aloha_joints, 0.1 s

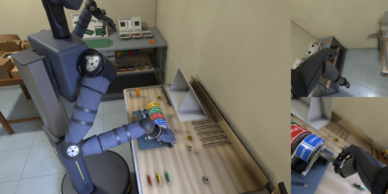R joints -48 10 42 129 34 -54 16, 229 -459 90, 9 11 -99, 80 -60 1, 26, tips 15 27 124, 21 68 125, 4 66 126, -13 61 121, -27 63 109. L joints 52 39 -13 115 46 -115 27, 528 295 421, 0 0 -100, -100 0 0, 96, tips 15 12 123, 21 -106 124, 4 -106 125, -13 -107 122, -28 -104 102. Torso joints 788. Base. Camera -305 -808 891, 58 53 -62, 67 -75 -1
[0.908, 0.682, -0.220, 2.002, 0.801, -2.008, 0.480, 1.00, 0.015, 0.012, 0.123, 0.021, -0.106, 0.124, 0.004, -0.106, 0.125, -0.013, -0.107, 0.122, -0.028, -0.104, 0.102, -0.842, 0.170, 0.731, 2.256, 0.589, -0.951, 0.284, 0.27, 0.015, 0.027, 0.124, 0.021, 0.068, 0.125, 0.004, 0.066, 0.126, -0.013, 0.061, 0.121, -0.027, 0.063, 0.109, 0.788, 0.000, 0.000, 0.000]

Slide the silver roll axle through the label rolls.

[0.908, 0.682, -0.220, 2.002, 0.801, -2.008, 0.480, 1.00, 0.015, 0.012, 0.123, 0.021, -0.106, 0.124, 0.004, -0.106, 0.125, -0.013, -0.107, 0.122, -0.028, -0.104, 0.102, -0.841, 0.175, 0.733, 2.257, 0.593, -0.955, 0.285, 0.12, 0.015, 0.045, 0.119, 0.021, 0.056, 0.122, 0.005, 0.058, 0.123, -0.013, 0.061, 0.121, -0.027, 0.063, 0.109, 0.788, 0.000, 0.000, 0.000]
